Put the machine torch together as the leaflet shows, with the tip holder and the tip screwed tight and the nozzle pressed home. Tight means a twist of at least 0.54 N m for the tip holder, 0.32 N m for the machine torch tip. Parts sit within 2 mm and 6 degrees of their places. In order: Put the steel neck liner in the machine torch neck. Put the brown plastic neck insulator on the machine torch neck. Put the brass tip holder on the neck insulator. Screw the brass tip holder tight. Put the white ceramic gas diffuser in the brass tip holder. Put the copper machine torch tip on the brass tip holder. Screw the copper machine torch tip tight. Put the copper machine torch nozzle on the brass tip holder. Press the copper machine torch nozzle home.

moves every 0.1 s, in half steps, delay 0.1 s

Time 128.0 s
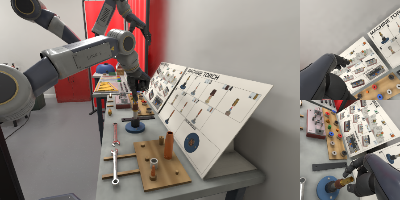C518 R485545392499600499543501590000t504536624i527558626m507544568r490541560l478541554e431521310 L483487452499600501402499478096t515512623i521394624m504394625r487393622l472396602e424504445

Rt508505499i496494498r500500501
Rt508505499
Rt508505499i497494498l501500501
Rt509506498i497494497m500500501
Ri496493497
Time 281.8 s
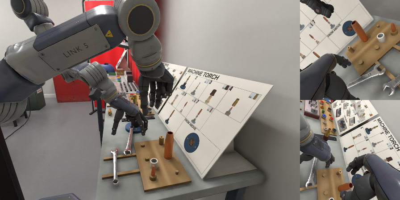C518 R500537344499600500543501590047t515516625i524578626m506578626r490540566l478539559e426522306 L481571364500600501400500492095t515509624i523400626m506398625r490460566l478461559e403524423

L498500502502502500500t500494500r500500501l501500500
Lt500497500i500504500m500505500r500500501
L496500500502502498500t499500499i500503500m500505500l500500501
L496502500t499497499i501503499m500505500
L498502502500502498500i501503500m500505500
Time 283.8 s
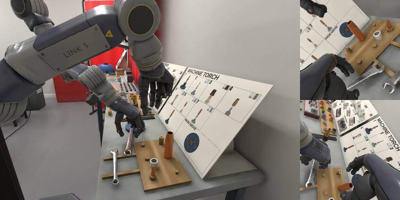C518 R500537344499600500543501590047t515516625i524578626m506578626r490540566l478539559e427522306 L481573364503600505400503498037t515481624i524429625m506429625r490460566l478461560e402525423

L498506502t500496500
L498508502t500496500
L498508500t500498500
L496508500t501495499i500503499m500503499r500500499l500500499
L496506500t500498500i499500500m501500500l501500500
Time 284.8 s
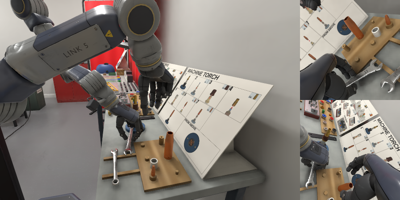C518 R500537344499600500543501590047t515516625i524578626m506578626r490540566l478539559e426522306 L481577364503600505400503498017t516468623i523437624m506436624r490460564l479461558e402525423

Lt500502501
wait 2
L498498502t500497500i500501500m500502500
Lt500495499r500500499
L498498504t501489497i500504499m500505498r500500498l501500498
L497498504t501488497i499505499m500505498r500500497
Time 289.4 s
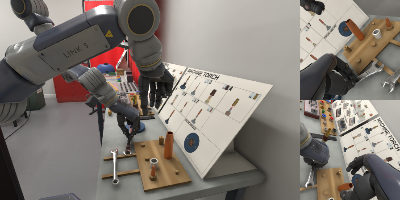C518 R500537344499600500543501590047t515516625i524578626m506578626r490540566l478539559e427522306 L481574364503600505400503498000t515457623i523448625m506449625r490459565l479461558e403525424

Lt500498500i500502500m500501500r500500497l501499497
L496500502r500500497
L497500504i500502499l500499498
Lm500502499r499499499
L496502502l499500500
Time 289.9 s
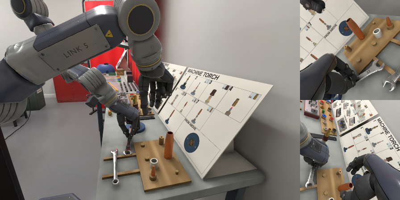C518 R500537344499600500543501590047t515516625i524578626m506578626r490540566l478539559e427522306 L481575365503600505400503498000t515457624i524448625m506449625r490459560l479460554e402525424

Ll500500501
L498498502t500497499
hold
hold
hold
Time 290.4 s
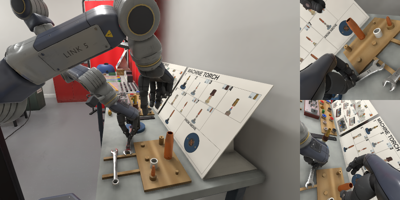C518 R500537344499600500543501590047t515516625i524578626m506578626r490540566l478539559e427522306 L481575365503600505400503498000t515457624i524448625m506449625r490459560l479459554e402525424

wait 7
L496500502
hold
hold
L498502502
hold
Lm500501500
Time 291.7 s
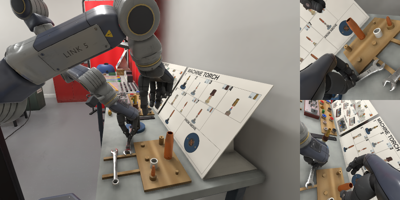C518 R500537344499600500543501590047t515516625i524578626m506578626r490540566l478539559e427522306 L481575365503600505400504498000t515457624i524448625m506449625r490459560l479459554e402525424

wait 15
Lt501498498
hold
hold
L496498502t500497499
L496496502r500500501
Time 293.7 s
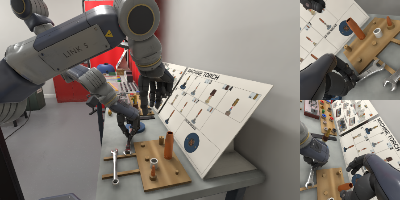C518 R500537344499600500543501590047t515516625i524578626m506578626r490540566l478539559e427522306 L481575365503600505400504498000t516458623i524449625m506450625r490459560l479459554e402525424

L496496502t500501500i500498500m500496500r500500502l500500501
L498496502t500506500i500495500m500493500l501502503
Lt500515501i501487501m500485501r500500502l500501504
Li500487500r500500502l501501503
Lm500492500r500500502l500500502
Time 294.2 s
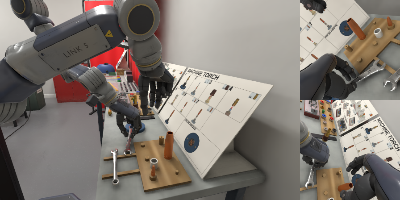C518 R500537344499600500543501590047t515516625i524578626m506578626r490540566l478539559e427522306 L481574365503600505400503498013t515467624i524440626m506438626r490459563l478461558e402525425

Lr500500502
hold
Lr500501501
hold
Lr500501501
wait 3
L496502500
L496504500
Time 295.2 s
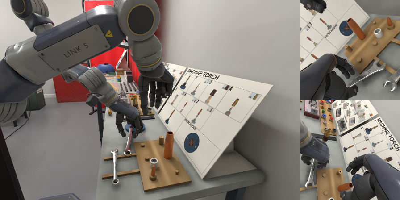C518 R500537344499600500543501590047t515516625i524578626m506578626r490540566l478539559e427522306 L481574365503600505400503498024t515473624i524434625m506434625r490460566l478461559e402525425

L498506502
L498506502500498500500
L498506502
L498506502
L500504502
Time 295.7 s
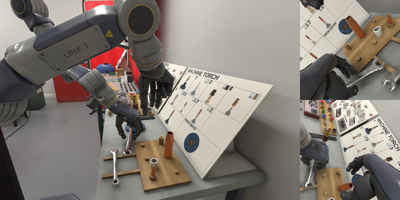C518 R500537344499600500543501590047t515516625i524578626m506578626r490540566l478539559e427522306 L481576365503600505400503497024t515473624i524434625m506434625r490460566l478461559e402525424

L500504502
hold
hold
hold
L498500502502498500500t500495500i500504500m500505500
hold
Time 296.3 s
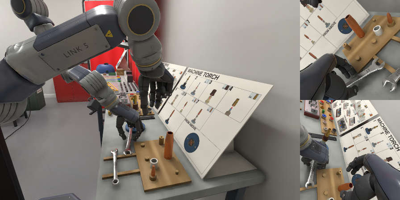C518 R500537344499600500543501590047t515516625i524578626m506578626r490540566l478539559e427522306 L481577366503600505400503497024t515473624i524434625m506434625r490460566l478461559e402525424

L498498500t499495500i500504500m500505500
Lt499496500i500504500m500505500
Lt500496500i500504500m500505500
Lt500495500i500504500m500505500
Lt500500499i500504500m500500499
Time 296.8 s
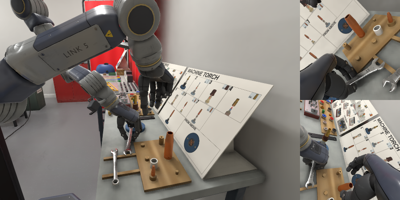C518 R500537344499600500543501590047t515516625i524578626m506578626r490540566l478539559e427522306 L481577365503600506400503497011t515467625i524440625m506441626r490460566l478461559e403525424

Lt500497499i499500500m500502499
Lt501492498i499501499m500504498r500500499l501500499
Lt501487497i499503499m500506498r500500497l501500497
Li500504499
Lr500500497l501500497
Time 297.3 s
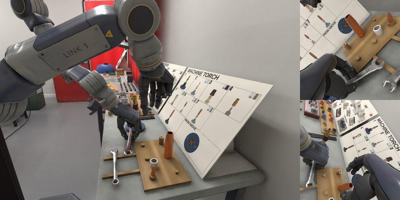C518 R500537344499600500543501590047t515516625i524578626m506578626r490540566l478539559e427522306 L481577365503600506400503497010t515466625i523441625m506441626r490460565l479461558e403525424

Lt501490497i499505498m499507497r500500497
Ll500500498
Lr500500497l500500498
hold
Lm500506498r500499497l500499498
hold
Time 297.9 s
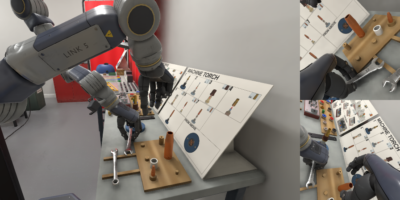C518 R500537344499600500543501590047t515516625i524578626m506578626r490540566l478539559e427522306 L481577365503600506400503497009t515465625i523441625m506442626r490460560l479461554e403525424

hold
Lr500499499l500499499
hold
hold
Lt500490497r500499499l500499499
hold
hold
Lr499499499
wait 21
L496498502
L496496502
hold
L498494500
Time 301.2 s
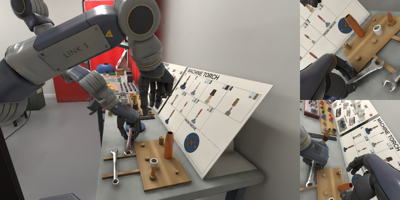C518 R500537344499600500543501590047t515516625i524578626m506578626r490540566l478539559e427522306 L481577366503600506400503497009t515465625i523441625m506442626r489457556l478458551e402525424

L498494500
L498492500
hold
L498494502
hold
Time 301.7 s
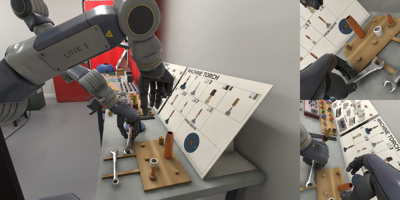C518 R500537344499600500543501590047t515516625i524578626m506578626r490540566l478539559e427522306 L481576365503600506400503497009t515465625i523441625m506442626r489457556l478458551e402525424

hold
hold
Li500504499m499506497
hold
hold
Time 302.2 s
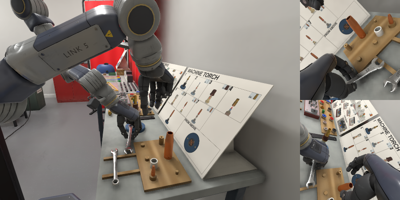C518 R500537344499600500543501590047t515516625i524578626m506578626r490540566l478539559e427522306 L481576366503600506400503497009t515465625i524441625m506442626r489457556l478458551e402525424

hold
hold
hold
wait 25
Lt499490497i499505498m500505498
hold
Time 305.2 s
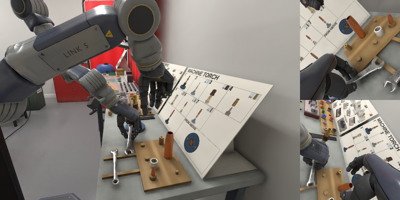C518 R500537344499600500543501590047t515516625i524578626m506578626r490540566l478539559e427522306 L481576366503600506400503497009t515465625i524441625m506442625r489457556l478458551e402525424

hold
hold
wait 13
Lt501490497
hold
hold
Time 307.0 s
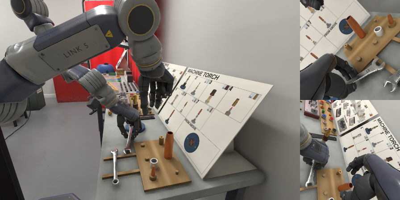C518 R500537344499600500543501590047t515516625i524578626m506578626r490540566l478539559e427522306 L481576366503600506400503497009t514466625i524442625m506442626r489457556l478458551e402525424

hold
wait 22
Lt502489497
hold
hold
hold
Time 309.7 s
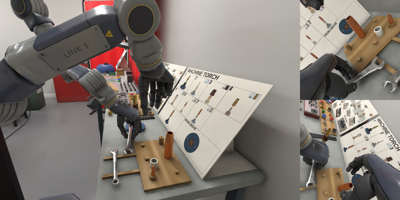C518 R500537344499600500543501590047t515516625i524578626m506578626r490540566l478539559e427522306 L481576366503600506400503497009t515466625i524441625m506442626r489457556l478458551e402525424

hold
hold
hold
hold
hold
hold
hold
hold
hold
hold
hold
Lt500489497m500505498
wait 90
L496496502
L496494502
